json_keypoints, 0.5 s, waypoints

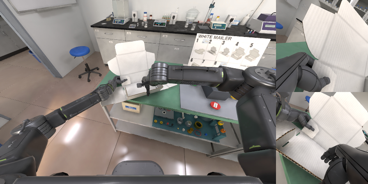R 500 -46 881, -1 0 -100, 97 25 -1, 66, tips 12 0 105, 17 78 105, 3 79 106, -11 79 102, -23 79 90. L 637 88 838, 40 -88 -26, -91 -41 -2, 0, tips 17 -33 103, 16 -50 105, 4 -43 104, -9 -38 100, -23 -43 91. Base. Head 0 48. Camera 132 0 1270, 67 0 -75, 0 -100 0
{"right": {"points": [501.2, -45.1, 1000.7, 458.6, -56.3, 881.1, 541.9, -35.1, 880.4], "thumb": [12.5, 0.0, 104.6], "index": [17.3, 78.5, 104.9], "middle": [3.3, 78.6, 105.7], "ring": [-10.7, 79.1, 102.1], "little": [-23.3, 78.9, 90.3]}, "left": {"points": [588.8, 193.1, 869.3, 627.4, 83.5, 838.0, 645.8, 91.7, 838.4], "thumb": [17.1, -33.4, 102.8], "index": [15.8, -49.8, 104.8], "middle": [3.7, -42.6, 104.3], "ring": [-9.0, -38.1, 99.8], "little": [-22.5, -43.5, 90.6]}, "base": [0.0, 0.0, 0.000], "head": [-0.001, 0.839]}

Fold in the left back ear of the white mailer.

{"right": {"points": [502.1, -44.7, 999.2, 459.5, -55.9, 879.6, 542.7, -34.8, 878.9], "thumb": [12.2, 0.7, 104.3], "index": [17.2, 78.5, 104.9], "ring": [-10.8, 78.9, 102.1], "little": [-23.6, 79.9, 89.4]}, "left": {"points": [588.7, 192.9, 868.5, 627.5, 83.4, 837.0, 645.8, 91.6, 837.5], "thumb": [10.1, -64.2, 83.9], "index": [16.8, -29.8, 94.8], "middle": [4.7, -26.1, 92.7], "ring": [-9.2, -37.6, 99.1], "little": [-23.1, -43.6, 90.6]}, "base": [0.1, 0.0, 0.000], "head": [-0.003, 0.839]}
